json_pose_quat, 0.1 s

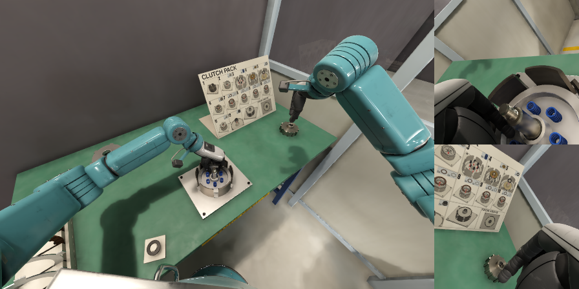R 557 -190 248, 4 -1 -100, 98 -17 4, 9, tips 15 30 125, 15 63 126, 6 44 74. L 462 52 48, 0 0 -100, -19 98 0, 9, tips 15 -30 125, 15 -63 125, 7 -44 72. Base. Camera 136 8 546, 67 7 -74, 10 -100 0
{"right": {"position": [0.557, -0.190, 0.248], "rotation": [0.018, 0.766, 0.643, 0.013], "gripper": 0.009, "thumb": [0.015, 0.030, 0.125], "index": [0.015, 0.063, 0.126], "middle": [0.006, 0.044, 0.074]}, "left": {"position": [0.462, 0.052, 0.048], "rotation": [0.000, -0.096, 0.995, 0.000], "gripper": 0.009, "thumb": [0.015, -0.030, 0.125], "index": [0.015, -0.063, 0.125], "middle": [0.007, -0.044, 0.072]}, "base": [0.000, 0.000, 0.000]}

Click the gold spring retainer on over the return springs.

{"left": {"position": [0.463, 0.052, 0.075], "rotation": [0.000, -0.097, 0.995, 0.000], "index": [0.015, -0.064, 0.125], "middle": [0.007, -0.044, 0.073]}}
